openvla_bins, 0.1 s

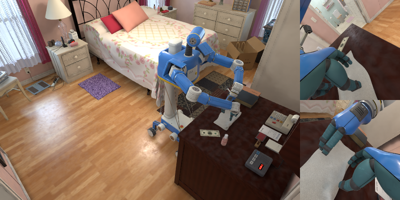R 702 145 1682, 2 75 66, 69 -48 53, 58, tips 15 10 124, 21 83 125, 4 83 125. L 664 82 1761, 2 76 65, 67 -50 55, 58, tips 15 -11 124, 21 -83 126, 4 -83 125. Base. Camera 2121, -2 -75 -66

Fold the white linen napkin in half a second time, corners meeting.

130 130 134 128 128 128 154 128 128 128 128 128 128 128 128 128 127 133 129 128 128 128 154 128 128 128 128 128 128 128 128 128 128 128 128
